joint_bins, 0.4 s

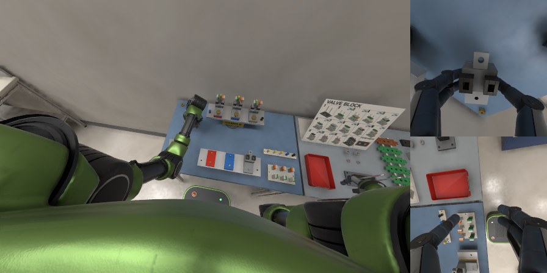R joints 77 1 132 43 -106 122, 240 -568 257, 8 -16 -98, -100 0 -8, 67, tips 0 -43 145, 12 42 146, -12 42 146. L joints -10 15 86 -28 -111 -49, 575 177 83, 28 -7 -96, -54 81 -22, 50, tips 0 34 145, 12 -33 146, -12 -33 146. Torso joints 759. Base. Camera 95 10 884, 43 8 -90, 19 -98 0

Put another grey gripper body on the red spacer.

127 128 128 128 128 128 137 128 128 128 128 128 128 128 128 128 120 92 178 182 129 245 71 128 128 128 128 128 128 128 128 128 128 128 128 128
